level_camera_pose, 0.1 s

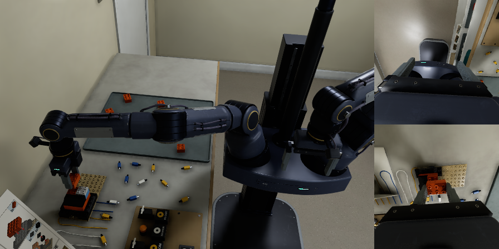R -342 789 661, 1 100 0, 11 0 99, 47. L 360 642 597, 0 100 0, -99 0 12, 110. Base. Camera 906, 2 64 77, 100 -4 0
R415697415501600500511500599047 L590661399500600500401500512110 B500500500

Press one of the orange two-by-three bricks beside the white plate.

R414699414500600500511500599037
